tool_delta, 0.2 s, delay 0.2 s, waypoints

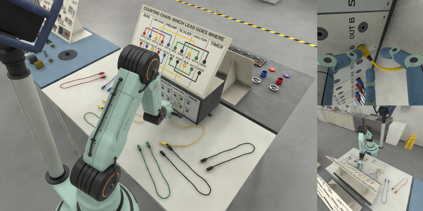R 66 861 823, 34 56 76, -67 71 -22, 38, tips 0 -23 147, 24 14 148, -25 15 148. Base. Camera 925, 0 72 69, 100 0 0

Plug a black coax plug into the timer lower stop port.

R498489482499499500493t500500500i496497499m505497499 B500500500
